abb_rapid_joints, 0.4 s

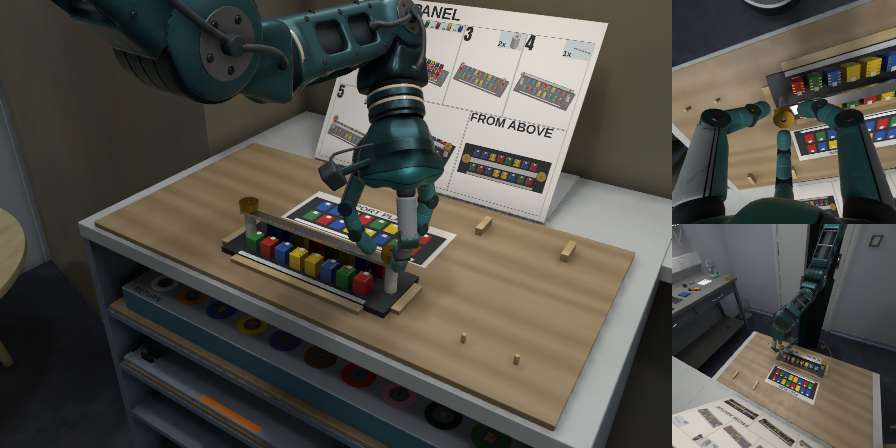R joints 33 37 51 -32 -114 -55, 426 -291 79, -1 0 -100, 96 27 -1, 38, tips 0 -28 152, 24 14 152, -23 13 152. Torso joints 827. Base. Camera -178 -289 464, 86 9 -51, 10 -99 0
MoveAbsJ [33.2,37.5,50.8,-32.2,-113.6,-55.5], vmax, fine, tool0;
g_MoveTo 37.7;
Set_thumb [0.0,-27.6,152.3];
Set_index [23.6,13.6,152.1];
Set_middle [-23.1,13.4,152.0];
Set_torso [827.4];
Set_base [0.0,0.0,0.0];

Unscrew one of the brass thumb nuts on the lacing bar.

MoveAbsJ [33.3,37.4,50.0,-32.1,-112.9,-55.1], vmax, fine, tool0;
g_MoveTo 28.7;
Set_thumb [0.0,-21.3,152.3];
Set_index [19.4,11.2,152.1];
Set_middle [-19.5,11.0,152.0];
